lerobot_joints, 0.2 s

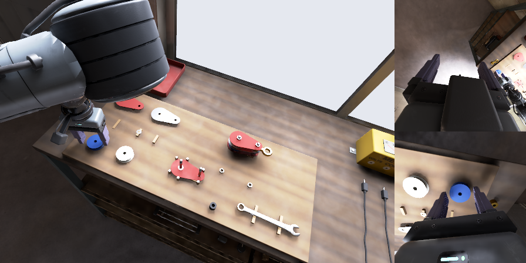R joints -34 108 7 133 -59 -7 143, 292 -390 46, 0 0 -100, 9 100 0, 60. L joints 129 -3 -115 66 -84 46 153, 527 -7 349, 0 0 -100, 0 -100 0, 94. Torso joints 547. Camera -86 -631 632, 57 -10 -82, -5 -99 9
{"right_j1.pos": -34.2, "right_j2.pos": 107.8, "right_j3.pos": 7.0, "right_j4.pos": 132.9, "right_j5.pos": -58.8, "right_j6.pos": -7.4, "right_j7.pos": 142.5, "right_grip.pos": 64, "left_j1.pos": 129.1, "left_j2.pos": -3.3, "left_j3.pos": -115.1, "left_j4.pos": 66.1, "left_j5.pos": -83.6, "left_j6.pos": 46.2, "left_j7.pos": 153.1, "left_grip.pos": 100, "t1.pos": 546.7}

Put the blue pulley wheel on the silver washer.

{"right_j1.pos": -36.2, "right_j2.pos": 108.1, "right_j3.pos": 7.6, "right_j4.pos": 132.3, "right_j5.pos": -57.7, "right_j6.pos": -8.0, "right_j7.pos": 142.3, "right_grip.pos": 64, "left_j1.pos": 129.1, "left_j2.pos": -3.3, "left_j3.pos": -115.1, "left_j4.pos": 66.1, "left_j5.pos": -83.6, "left_j6.pos": 46.3, "left_j7.pos": 153.1, "left_grip.pos": 100, "t1.pos": 546.7}
